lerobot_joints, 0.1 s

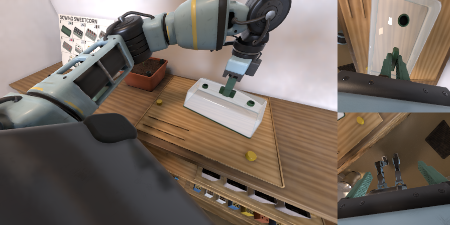R joints 137 32 -59 120 -56 115 -81, 339 -137 271, 0 0 -100, 0 -100 0, 110. L joints 131 29 -83 85 -83 102 -23, 565 154 153, 0 0 -100, 99 16 0, 11. Torso joints 328. Base. Head 46 48. Camera 195 56 408, 47 48 -74, 72 -70 0
{"right_j1.pos": 137.4, "right_j2.pos": 32.2, "right_j3.pos": -58.5, "right_j4.pos": 120.0, "right_j5.pos": -56.3, "right_j6.pos": 115.4, "right_j7.pos": -80.6, "right_grip.pos": 100, "left_j1.pos": 131.4, "left_j2.pos": 29.4, "left_j3.pos": -82.6, "left_j4.pos": 85.2, "left_j5.pos": -83.0, "left_j6.pos": 102.4, "left_j7.pos": -23.5, "left_grip.pos": 10, "t1.pos": 328.4, "forward.pos": 0.0, "left.pos": 0.0, "turn_left.pos": 0.0, "pan.pos": 45.7, "tilt.pos": 47.6}

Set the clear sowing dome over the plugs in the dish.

{"right_j1.pos": 137.6, "right_j2.pos": 32.1, "right_j3.pos": -58.4, "right_j4.pos": 119.9, "right_j5.pos": -56.1, "right_j6.pos": 115.5, "right_j7.pos": -80.6, "right_grip.pos": 100, "left_j1.pos": 135.3, "left_j2.pos": 35.9, "left_j3.pos": -85.0, "left_j4.pos": 93.9, "left_j5.pos": -78.6, "left_j6.pos": 101.7, "left_j7.pos": -18.7, "left_grip.pos": 0, "t1.pos": 326.7, "forward.pos": 0.0, "left.pos": 0.0, "turn_left.pos": 0.0, "pan.pos": 45.7, "tilt.pos": 47.6}
